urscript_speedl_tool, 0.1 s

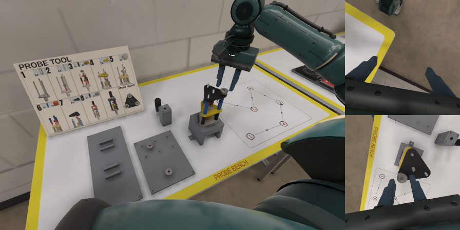R 170 297 426, 0 100 0, -84 0 54, 32. L -433 386 -14, 0 100 0, -74 1 -68, 110. Base. Head -26 46. Camera 1353, 0 72 70, 100 0 0

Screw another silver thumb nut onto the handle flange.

speedl(in_tool([-0.002, -0.002, -0.041, 0.00, 0.00, 0.00]), a=5) # right
rq_move(180) # right
speedl(in_tool([0.000, 0.000, 0.000, 0.00, 0.00, 0.00]), a=5) # left
rq_move(0) # left
set_base([0.000, 0.000, 0.00])
set_head([0.00, 0.00])
